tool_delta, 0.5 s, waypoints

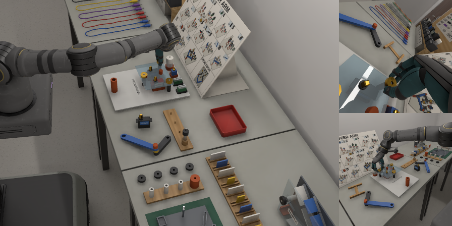R 3 1068 1349, 0 100 0, -15 0 99, 18, tips 13 20 104, 18 51 106, 3 50 105. Camera 1134, 3 71 71, 100 -4 0

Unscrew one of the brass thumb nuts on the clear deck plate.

R500499499500501483485t500513497i499488496m500495499
